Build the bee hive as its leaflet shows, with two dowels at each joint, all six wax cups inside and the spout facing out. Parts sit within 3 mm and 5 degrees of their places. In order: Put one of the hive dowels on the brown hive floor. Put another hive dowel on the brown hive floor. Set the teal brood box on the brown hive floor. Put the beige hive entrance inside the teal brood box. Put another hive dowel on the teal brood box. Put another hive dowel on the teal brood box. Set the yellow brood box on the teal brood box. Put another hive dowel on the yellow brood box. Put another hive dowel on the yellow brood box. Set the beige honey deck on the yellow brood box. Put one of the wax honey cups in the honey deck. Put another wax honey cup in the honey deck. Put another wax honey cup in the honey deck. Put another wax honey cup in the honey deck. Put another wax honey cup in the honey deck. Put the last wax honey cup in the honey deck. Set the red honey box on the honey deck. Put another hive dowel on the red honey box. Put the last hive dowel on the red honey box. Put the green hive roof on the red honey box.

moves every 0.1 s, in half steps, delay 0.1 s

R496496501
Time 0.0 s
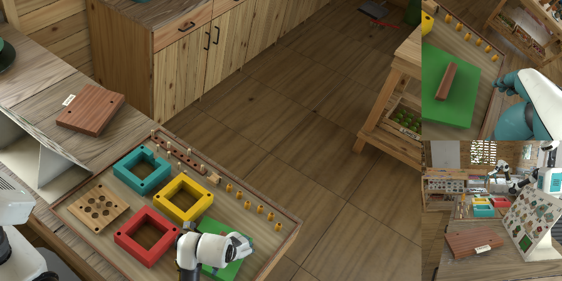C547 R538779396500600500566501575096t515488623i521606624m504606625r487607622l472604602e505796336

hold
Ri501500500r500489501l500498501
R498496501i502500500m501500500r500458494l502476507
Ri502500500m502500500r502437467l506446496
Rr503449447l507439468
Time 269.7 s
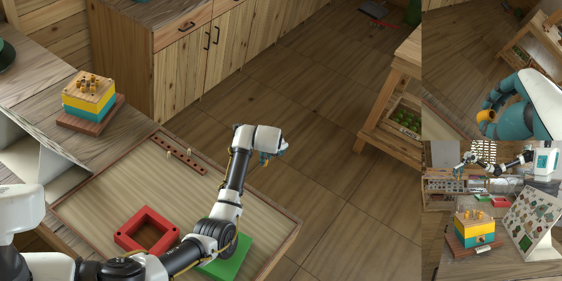C547 R564764484500600500546500589015t515529624i523557625m506560625r490542556l478541551e519745396

B527540567
B524535559
B520529549
B514520535
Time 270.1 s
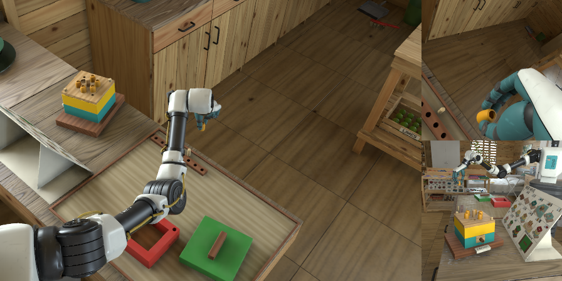C547 R512765519501600499528501596015t515529624i523557625m506560625r490542556l478541551e488745422

B507510519
B504502509
B509499511
B517498521
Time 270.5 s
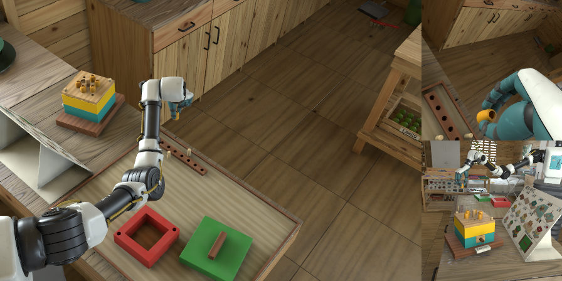C547 R494764527501600499521500598015t515529624i523557625m506560625r490542556l478541551e476744430

B525497533
B533497542
B538498548
B542498553
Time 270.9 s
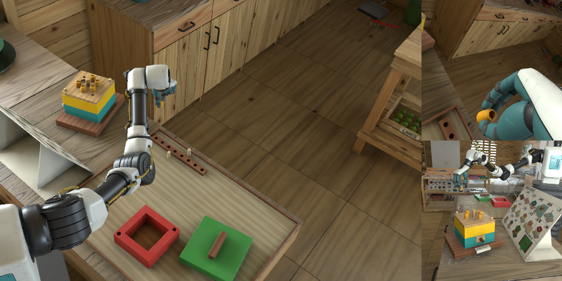C547 R474764545500600500512500599015t515529624i523557625m506560625r490542556l478541551e463744448

B542497554
B541497554
B537497550
B533497543
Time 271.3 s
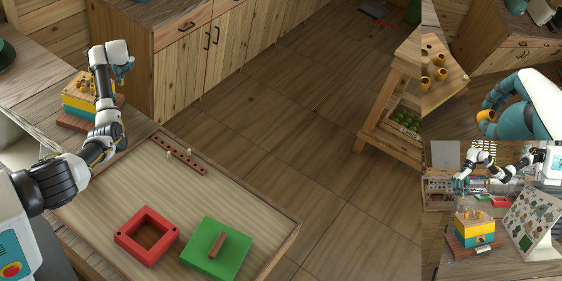C547 R434765573500600499495501600015t515529624i523557625m506560625r490542556l478541551e441745474

B528498535
B520499525
B511499514
hold
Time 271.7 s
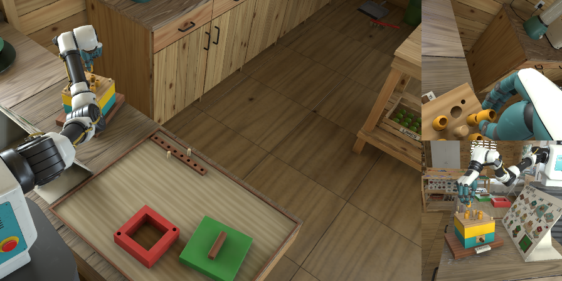C547 R405765587501600499484501599015t515529624i523557625m506560625r490542556l478541551e424745489

hold
Rt500508498i500497499m500496498
hold
hold
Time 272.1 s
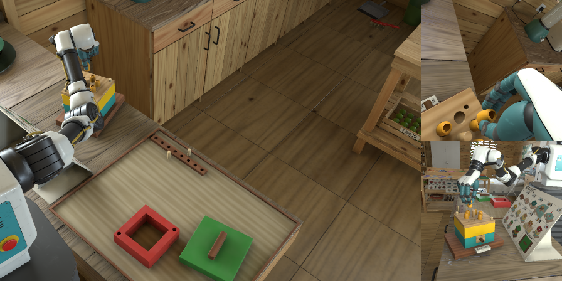C547 R405764587500600500484500599015t515529624i523557625m506560625r490542556l478541551e423745490

hold
hold
hold
hold
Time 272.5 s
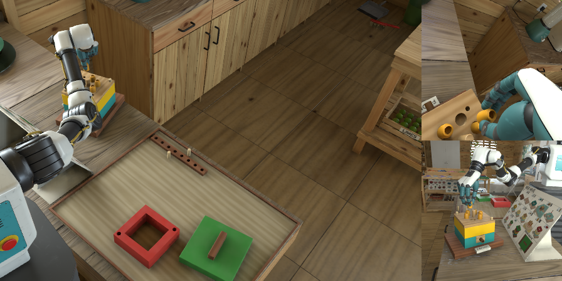C547 R404765588500600499484501599014t515529624i524557625m506561625r490542556l478541551e422744490

hold
R485516492
R471536492
R472548493
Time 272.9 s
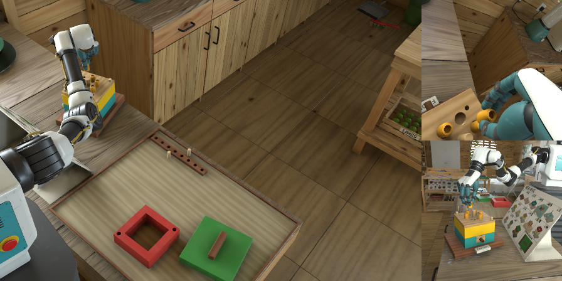C547 R402767587500600500484501599014t515529624i524557625m506561625r490542556l478541551e420747489

R485546495
R497536494
R502526493
R503512494
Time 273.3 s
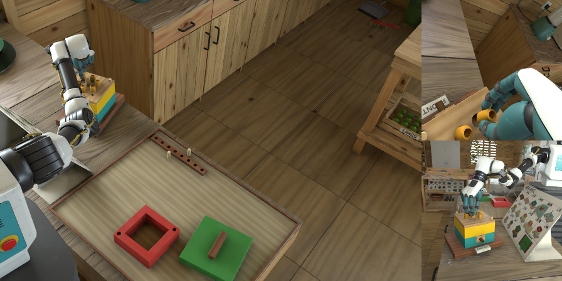C547 R399776587501600499484501599014t515529624i524557625m506561625r490542556l478541551e420750488

hold
hold
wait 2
R497496497
R497498497
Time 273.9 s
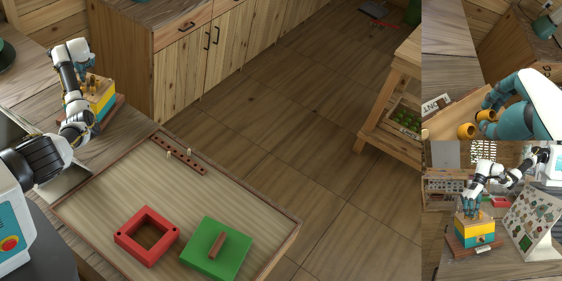C547 R400778587500600500484501599014t515529624i524557625m506561625r490542556l478541551e420750487

R499500499
R500502497
R500504497
hold
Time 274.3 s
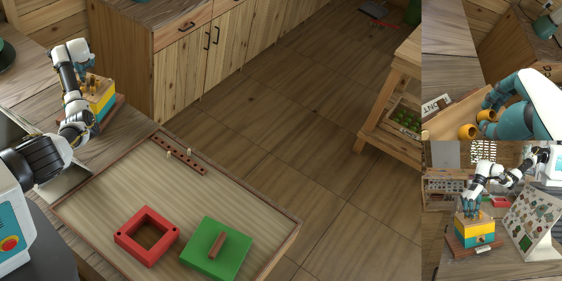C547 R399779587500600500484500599014t515529624i524557625m506561625r490542556l478541551e420750487

R500500497
hold
hold
Rt501506499m500497499
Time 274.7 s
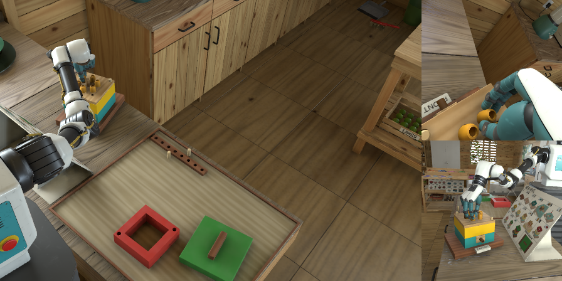C547 R399780587500600500484501599014t514529624i524557625m506561625r490542556l478541551e419751487

Rt500502500i500499500m500499500
Rt500499500i500501500m500501500
Rt500497500i500503500m500503500
Rt500497500i500504500m500504500
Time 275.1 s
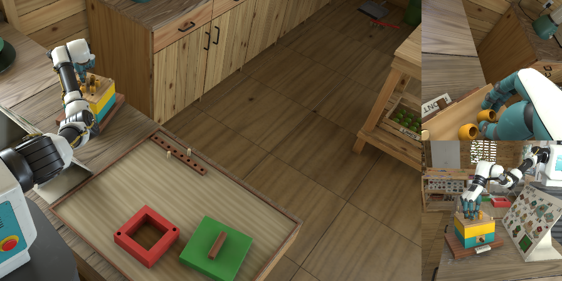C547 R399780587500600500484501599016t514528625i524558625m506561625r490542556l478541551e419750487

Rm500503500
Rt500501500i500505500r500499502l500499502
Ri500504500m500501500r500499504l500499504
Rt501502500i500504500l500499503
